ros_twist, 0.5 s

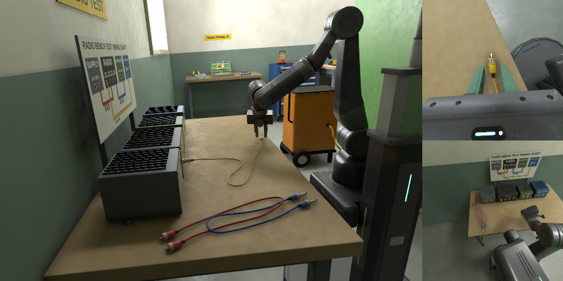R 258 326 32, 32 -13 -94, -38 -93 0, 28. Base. Camera -857 632 414, 94 -6 -33, -9 -99 -6

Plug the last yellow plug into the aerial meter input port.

twist: {linear: {x: 0.000, y: -0.001, z: -0.024}, angular: {x: 0.00, y: 0.00, z: 0.00}}
gripper: {position: 0.028}
cmd_vel: {linear: {x: 0.000, y: 0.000}, angular: {z: 0.000}}
